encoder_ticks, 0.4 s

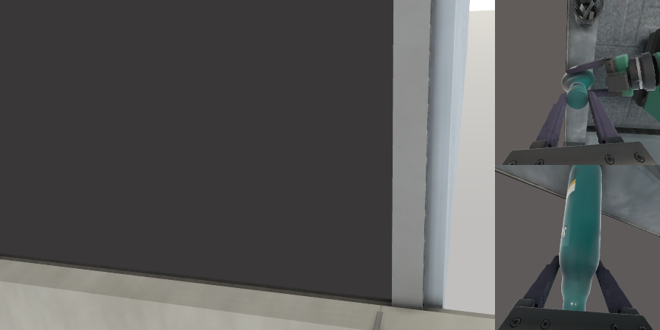R joints 43 30 -80 97 -9 -47 73, 575 20 296, 80 33 -50, -38 93 0, 61. L joints 81 -2 -62 52 65 -105 146, 569 17 402, 0 0 -100, -99 -15 0, 38. Torso joints 169. Camera 2108 614 1185, -86 -32 -39, -32 95 -8
2541,2387,1136,3152,1944,1516,2884,61,2972,2029,1340,2635,2783,848,3712,38,169

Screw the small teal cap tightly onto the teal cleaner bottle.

2540,2386,1136,3150,1944,1518,2885,51,2967,2032,1340,2641,2781,849,3713,28,169
